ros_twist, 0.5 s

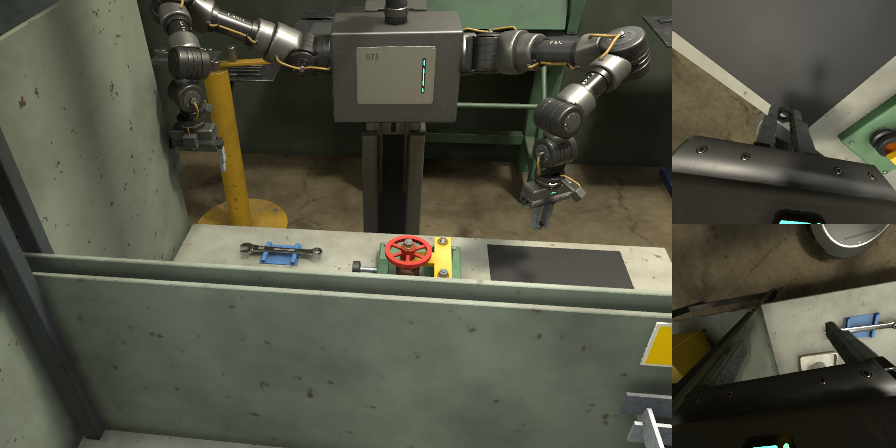R 362 -519 205, 0 0 -100, 0 100 0, 110. L 479 361 116, 0 0 -100, 41 -91 0, 18. Camera 1691 -21 1019, -80 -8 -60, -7 100 -4

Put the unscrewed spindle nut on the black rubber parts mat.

right_twist: {linear: {x: 0.000, y: 0.000, z: 0.000}, angular: {x: 0.00, y: 0.00, z: 0.00}}
right_gripper: {position: 0.110}
left_twist: {linear: {x: -0.005, y: 0.029, z: -0.160}, angular: {x: 0.00, y: 0.01, z: -0.70}}
left_gripper: {position: 0.000}
